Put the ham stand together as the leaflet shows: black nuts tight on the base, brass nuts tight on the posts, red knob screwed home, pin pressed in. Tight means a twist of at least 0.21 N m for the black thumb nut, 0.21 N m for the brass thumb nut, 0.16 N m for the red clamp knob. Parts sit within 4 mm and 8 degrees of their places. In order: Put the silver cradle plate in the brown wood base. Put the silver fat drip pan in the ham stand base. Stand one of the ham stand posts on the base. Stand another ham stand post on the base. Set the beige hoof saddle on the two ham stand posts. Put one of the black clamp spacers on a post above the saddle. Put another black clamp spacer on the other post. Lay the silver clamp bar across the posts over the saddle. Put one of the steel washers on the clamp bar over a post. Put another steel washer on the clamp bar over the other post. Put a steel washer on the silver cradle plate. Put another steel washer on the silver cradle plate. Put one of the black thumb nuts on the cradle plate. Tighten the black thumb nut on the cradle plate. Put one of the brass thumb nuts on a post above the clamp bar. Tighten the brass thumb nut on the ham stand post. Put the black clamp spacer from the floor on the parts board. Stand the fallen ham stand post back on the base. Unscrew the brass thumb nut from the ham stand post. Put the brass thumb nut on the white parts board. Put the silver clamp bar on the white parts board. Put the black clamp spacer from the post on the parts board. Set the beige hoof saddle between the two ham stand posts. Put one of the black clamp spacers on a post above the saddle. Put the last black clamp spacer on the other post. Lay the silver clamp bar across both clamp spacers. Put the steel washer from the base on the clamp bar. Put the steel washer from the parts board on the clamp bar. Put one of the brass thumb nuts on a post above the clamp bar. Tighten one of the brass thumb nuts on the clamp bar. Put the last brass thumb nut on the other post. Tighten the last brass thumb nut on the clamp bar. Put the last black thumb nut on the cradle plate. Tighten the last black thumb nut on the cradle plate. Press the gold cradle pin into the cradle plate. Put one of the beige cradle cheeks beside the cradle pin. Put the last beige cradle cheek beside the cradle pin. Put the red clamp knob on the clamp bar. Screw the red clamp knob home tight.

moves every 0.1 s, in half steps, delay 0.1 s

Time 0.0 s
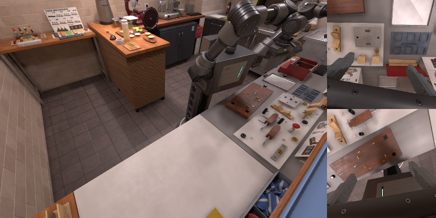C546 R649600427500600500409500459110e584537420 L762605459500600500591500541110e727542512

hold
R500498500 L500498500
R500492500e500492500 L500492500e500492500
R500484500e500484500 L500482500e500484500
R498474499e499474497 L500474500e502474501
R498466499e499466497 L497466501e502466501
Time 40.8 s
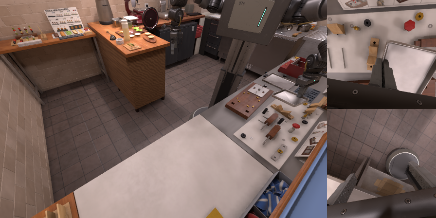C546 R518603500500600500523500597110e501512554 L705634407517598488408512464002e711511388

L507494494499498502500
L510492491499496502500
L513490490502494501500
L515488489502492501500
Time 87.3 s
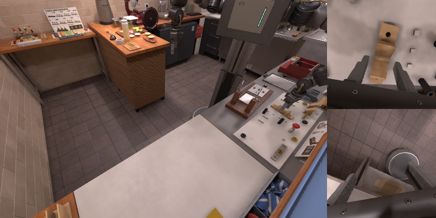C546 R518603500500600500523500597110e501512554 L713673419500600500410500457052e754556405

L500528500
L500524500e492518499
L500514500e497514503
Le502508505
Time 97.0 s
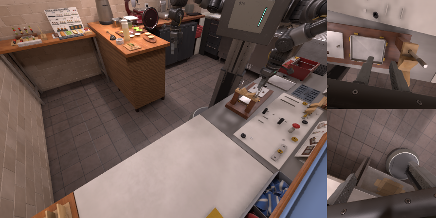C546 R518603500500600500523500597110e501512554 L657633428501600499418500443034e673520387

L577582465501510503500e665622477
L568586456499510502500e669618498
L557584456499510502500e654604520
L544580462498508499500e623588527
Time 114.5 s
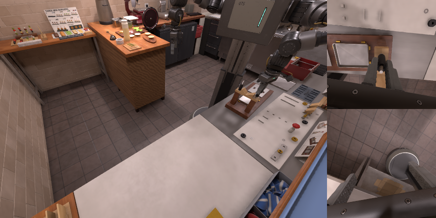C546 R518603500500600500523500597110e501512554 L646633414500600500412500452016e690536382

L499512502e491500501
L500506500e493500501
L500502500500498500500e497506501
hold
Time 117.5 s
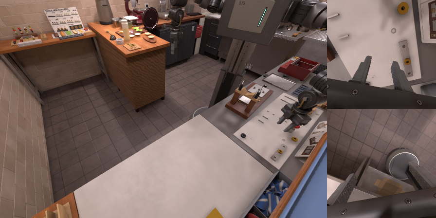C546 R519603500500600500523500597110e501512554 L665655362500600500516500401042e711548384

L485560405500440500500
L482560408497444501500
L482554428497456501500
L485544457497474501500
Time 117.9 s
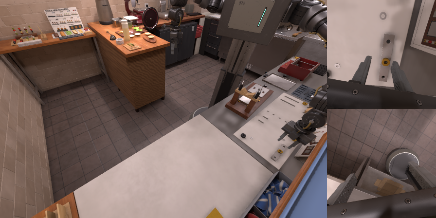C546 R518603500500600500523500597110e501512554 L664667344500600500552500415042e696560384

L490530483
L495514496498498499500
hold
hold
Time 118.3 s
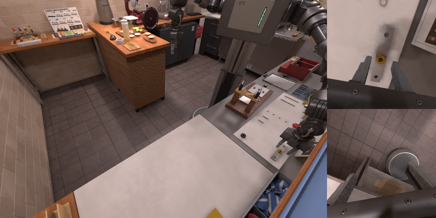C546 R518603500500600500523500597110e501512554 L662672340500600500559500419042e686568386

hold
L498516499500498500500
L497530501
L497538503e473530513
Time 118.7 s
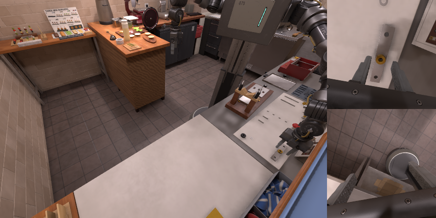C546 R518603500500600500523500597110e501512554 L662674340500600500559500420042e685569387

L497532501
L498522499
hold
L500500500
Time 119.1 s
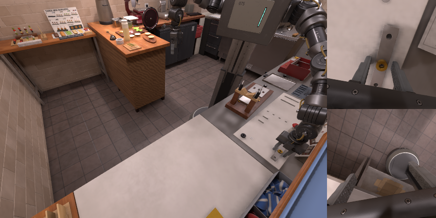C546 R518603500500600500523500597110e501512554 L662679340500600500559500420042e680574389

L501500503500500500460
L500498500500500500460
L500500500500500500460
L500500500500500500460
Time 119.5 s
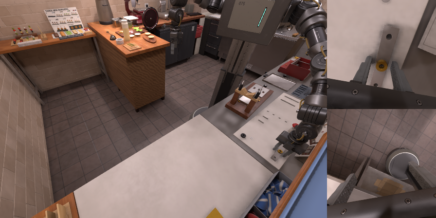C546 R518603500500600500523500597110e501512554 L662679340500600500559500420032e680574389

hold
hold
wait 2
L500482500
L498462504500502500500
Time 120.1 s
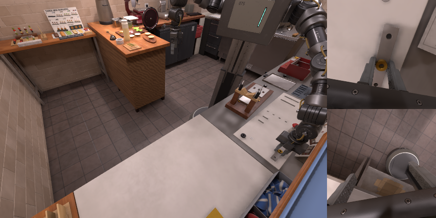C546 R518603500500600500523500597110e501512554 L662679340500600500559500420025e680574389

L492436518500512500500
L485420546500524500500
L474410574500540500500
L467410597502550501500e564416485
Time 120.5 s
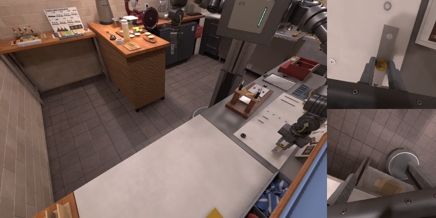C546 R518603499500600500523500597110e501512554 L660667345500600499551499414025e690564385

L460414609502558501500e545426490
L461416611502558501500e531434493
L459418611502560501500e515444495
L461418611503560499500e499444497
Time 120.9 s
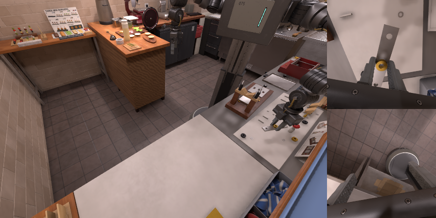C546 R518603500500600500523500597110e501512554 L652651366499600499515499401025e700549383

L461418611503560499500
L460418613501560498500
L459420611501558498500
L458420612500560500500
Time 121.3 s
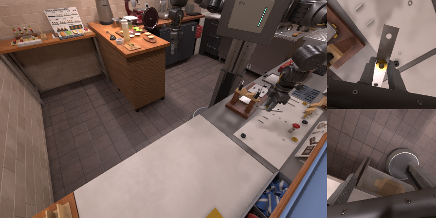C546 R518603500500600500523500597110e501512554 L645635387500600499476499403025e699539382

L458424612503560499500e437444506
L460430613503562499500
L459446611501560498500
L464470598501552498500
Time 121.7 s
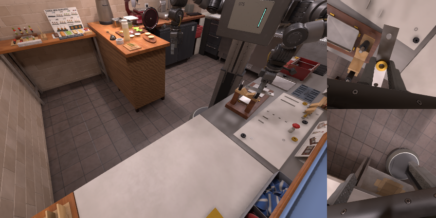C546 R518603500500600500523500597110e501512554 L636621408499600499439499421025e688529383

L476500568501534498500
L487518536502518501500
L497518512502506501500
hold
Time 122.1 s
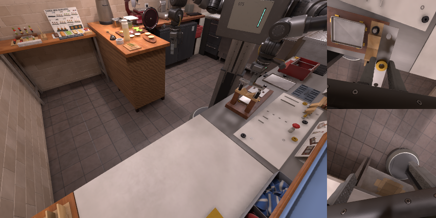C546 R518603500500600500523500597110e501512554 L632621420500600499424500435025e675527385

hold
hold
hold
hold
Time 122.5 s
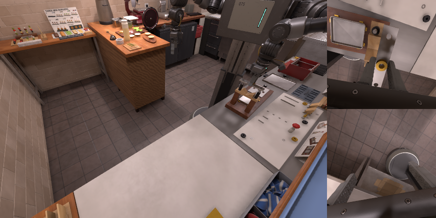C546 R518603500500600500523500597110e501512554 L632621420500600500424500435025e675528385

L511502509
L525506519
L529508523
L525508519
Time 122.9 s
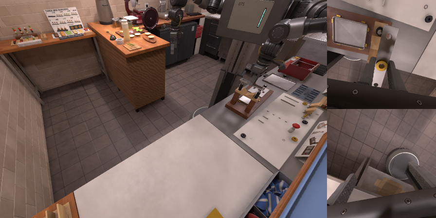C546 R518603500500600500523500597110e501512554 L635622422500600500424500435025e675529385

L514508512501500498500
L505508504
L499508502
L498508499
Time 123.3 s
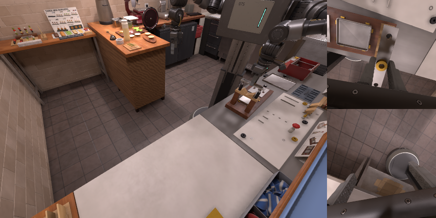C546 R518603500500600500523500597110e501512554 L637624424500600500424500435025e675531385

hold
hold
hold
hold
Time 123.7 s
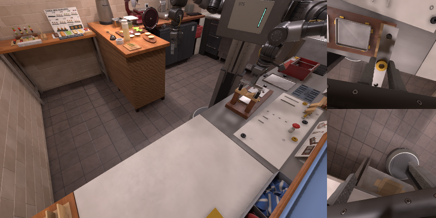C546 R518603500500600500523500597110e501512554 L637625424500600500424500435025e675532384

hold
L502512501
L502524501
L502526501
L502518501e493508501
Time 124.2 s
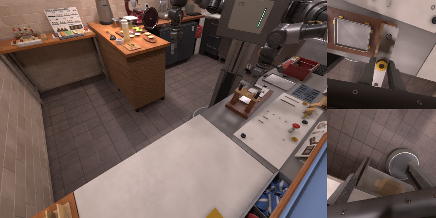C546 R518603500500600500523500597110e501512554 L637628424500600500424500435025e675534384

L502512501
L499510502497500501500
L499506502
hold
